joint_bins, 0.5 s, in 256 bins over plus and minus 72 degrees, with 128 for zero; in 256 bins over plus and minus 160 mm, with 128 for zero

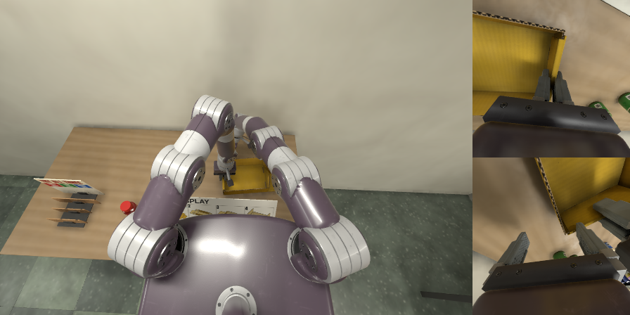R joints -20 91 7 33 28 57 -81, 520 72 66, -20 34 -92, -97 7 24, 94. L joints -22 73 2 100 -39 11 66, 405 75 50, 0 13 -99, -9 99 13, 12. Torso joints 858. Base. Camera 7 1 918, 51 1 -86, 3 -100 0

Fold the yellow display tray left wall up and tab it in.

128 128 128 128 128 128 128 255 128 128 128 128 128 128 128 78 128 128 128 128
